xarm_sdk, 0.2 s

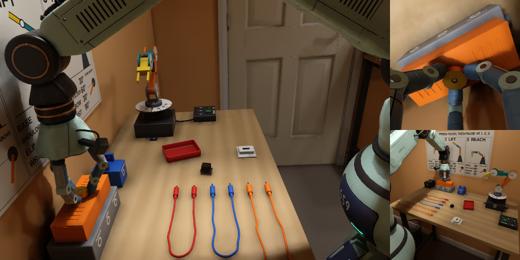R 608 55 102, -1 0 -100, 86 50 -1, 21, tips 0 -19 146, 16 10 146, -15 10 146. Base. Camera 371 509 433, 3 -90 -43, -100 0 -6
arm.set_servo_cartesian([608.0, 55.4, 102.0, -179.4, -0.1, 120.2])
arm.set_gripper_position(125)
arm.move_thumb(0.0, -18.9, 145.8)
arm.move_index(15.8, 9.8, 146.0)
arm.move_middle(-15.0, 9.6, 145.9)
base.move(0.0, 0.0, 0.0)

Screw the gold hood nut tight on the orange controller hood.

arm.set_servo_cartesian([608.0, 55.4, 103.0, -179.4, -0.1, 118.2])
arm.set_gripper_position(36)
arm.move_thumb(0.0, -7.3, 140.1)
arm.move_index(1.8, 0.8, 138.0)
arm.move_middle(0.1, 0.1, 137.1)
base.move(0.0, -0.2, 0.0)
